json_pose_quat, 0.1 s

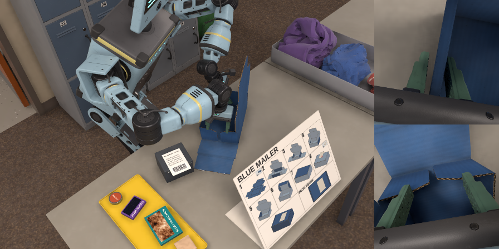R 497 -170 87, -7 0 -100, -99 -13 7, 70. L 471 74 30, 45 14 -88, 12 -99 -10, 23. Base. Camera 881 -1135 1188, -33 61 -72, 92 39 -9
{"right": {"position": [0.497, -0.170, 0.087], "rotation": [0.021, 0.752, -0.658, -0.028], "gripper": 0.070}, "left": {"position": [0.471, 0.074, 0.030], "rotation": [0.061, -0.968, -0.046, -0.238], "gripper": 0.023}, "base": [0.000, 0.000, 0.000]}

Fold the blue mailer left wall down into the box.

{"right": {"position": [0.499, -0.171, 0.075], "rotation": [0.031, 0.751, -0.659, -0.034], "gripper": 0.072}, "left": {"position": [0.473, 0.077, 0.032], "rotation": [0.098, -0.963, -0.037, -0.250], "gripper": 0.026}}
